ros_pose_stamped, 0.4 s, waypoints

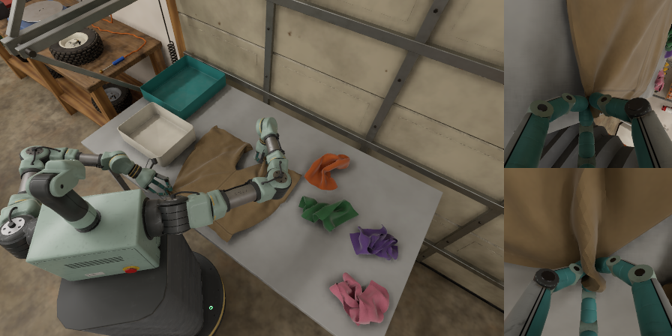R 434 -575 837, 0 0 -100, 81 58 0, 7, tips 0 -7 147, 15 8 146, -8 6 148. L 326 -115 855, -30 -68 -67, 25 -73 63, 1, tips 0 10 145, 5 -6 143, -5 -6 143. Base. Camera -349 -391 1959, 55 -8 -83, -16 -99 0
right_pose: {position: {x: 0.4338, y: -0.5748, z: 0.8370}, orientation: {x: 0.457, y: 0.889, z: -0.002, w: 0.000}}
right_gripper: {position: 0.0067}
right_thumb: {thumb_x: 0.0000, thumb_y: -0.0070, thumb_z: 0.1475}
right_index: {index_x: 0.0148, index_y: 0.0083, index_z: 0.1458}
right_middle: {middle_x: -0.0081, middle_y: 0.0061, middle_z: 0.1479}
left_pose: {position: {x: 0.3263, y: -0.1149, z: 0.8550}, orientation: {x: 0.911, y: 0.062, z: -0.190, w: 0.361}}
left_gripper: {position: 0.0011}
left_thumb: {thumb_x: 0.0000, thumb_y: 0.0103, thumb_z: 0.1448}
left_index: {index_x: 0.0049, index_y: -0.0059, index_z: 0.1426}
left_middle: {middle_x: -0.0052, middle_y: -0.0057, middle_z: 0.1426}
base: {forward: 0.0000, left: 0.0000, turn_left: 0.000}

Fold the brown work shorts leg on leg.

right_pose: {position: {x: 0.4428, y: -0.5697, z: 0.8353}, orientation: {x: 0.457, y: 0.889, z: -0.002, w: 0.001}}
right_gripper: {position: 0.0008}
right_thumb: {thumb_x: 0.0000, thumb_y: -0.0129, thumb_z: 0.1460}
right_index: {index_x: 0.0165, index_y: 0.0093, index_z: 0.1444}
right_middle: {middle_x: -0.0099, middle_y: 0.0056, middle_z: 0.1449}
left_gripper: {position: 0.0000}
left_thumb: {thumb_x: 0.0000, thumb_y: 0.0004, thumb_z: 0.1397}
left_index: {index_x: -0.0023, index_y: 0.0009, index_z: 0.1372}
left_middle: {middle_x: 0.0022, middle_y: 0.0014, middle_z: 0.1371}
